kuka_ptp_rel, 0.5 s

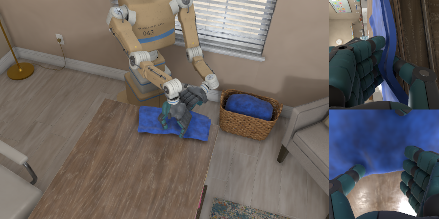R joints 77 15 33 15 -94 -37, 779 -204 822, 16 -1 -99, 70 70 10, 77, tips 0 -54 180, 43 49 183, 14 49 183, -14 49 183, -43 49 183. L joints 41 0 68 72 -67 -70, 673 -104 808, 26 -93 -25, -7 24 -97, 2, tips 0 19 180, 43 -8 184, 14 -8 184, -14 -8 184, -43 -8 184. Torso joints 367. Camera 1728 -751 2145, -61 31 -73, 45 89 0

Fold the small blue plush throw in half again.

R: PTP_REL {A1 -0.01, A2 -0.32, A3 -2.05, A4 -0.17, A5 2.01, A6 -0.27}
R: GRIP(76.8)
R: SET_thumb({thumb_x 0.0, thumb_y 1.2, thumb_z 0.6})
L: PTP_REL {A1 0.08, A2 0.05, A3 -0.19, A4 0.08, A5 0.04, A6 -0.07}
L: GRIP(0.0)
